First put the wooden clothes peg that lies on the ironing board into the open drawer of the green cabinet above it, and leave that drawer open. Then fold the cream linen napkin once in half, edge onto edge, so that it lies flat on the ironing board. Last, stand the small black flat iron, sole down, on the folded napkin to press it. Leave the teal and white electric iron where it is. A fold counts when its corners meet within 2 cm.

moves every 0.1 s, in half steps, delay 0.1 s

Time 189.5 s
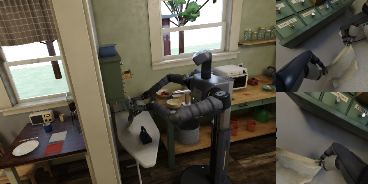C521 R469686640452583471413451504000t515540625i516554626m507545563r490543556l478542551e574638702 L478682596452586519580552469000t514460624i516446626m506456567r490458560l478459554e548644503

R533536504505494485500 L535538505494504484500e500500500
R533536504505494485500 L533536504494504484500
R533534504505494485500 L533538504494504484500
R533534504507494485500 L534538502494504484500
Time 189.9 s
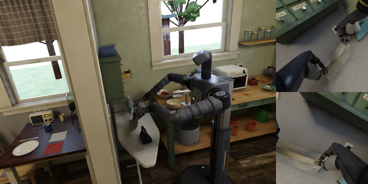C521 R477694641463589472408461498000t515540625i516554626m507545563r490543556l478542551e576636703 L485691597463591516584541464000t514460624i516446626m506456567r490458560l478459554e548645504

R532534501506494487500 L531536503493502486500
R532534501506494487500 L531534503494502489500
R532532501504494486500 L531534503494504489500
R531530503503496488500 L531536503494504489500
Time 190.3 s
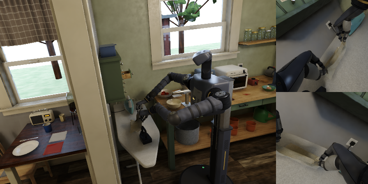C521 R484702641474593474405471493000t515540625i516554626m507545563r490543556l478542551e578635704 L493699598472595512587530461000t514460624i516446626m506456567r490458560l478459554e548647505

R531530503505496489500 L531536503494504489500e500502504
R532532501506496487500 L533536504494504489500
R532532501505496489500 L531532503494504489500
R531532503505494489500 L531536503494504489500
